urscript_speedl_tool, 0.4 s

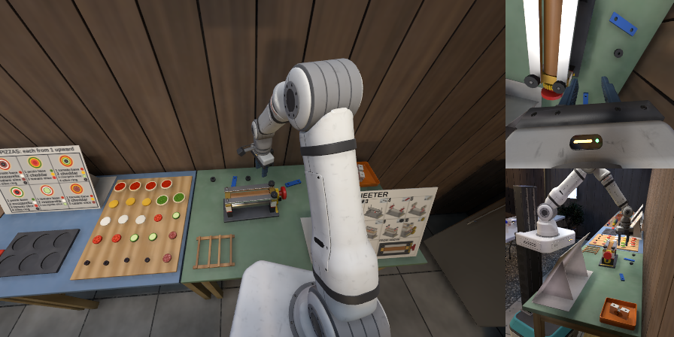R 37 642 538, 0 100 0, -45 1 89, 44. Base. Camera 810, 0 76 65, 100 0 0

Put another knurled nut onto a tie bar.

speedl(in_tool([0.017, 0.180, 0.137, -0.01, 0.00, -1.96]), a=5)
rq_move(154)
set_base([0.000, 0.000, 0.000])
